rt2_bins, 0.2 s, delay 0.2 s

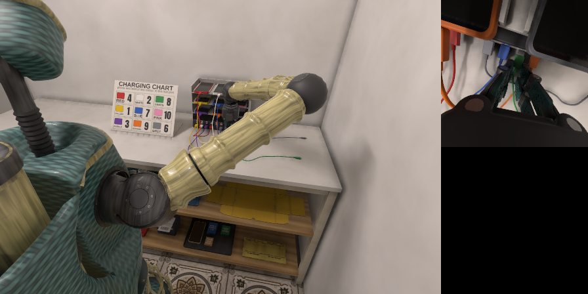R 775 -355 796, 16 -1 -99, -3 -100 0, 15. Base. Camera -329 -453 1392, 84 11 -54, 15 -99 3

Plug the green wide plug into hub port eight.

0 131 128 128 128 128 128 243 128 128 128
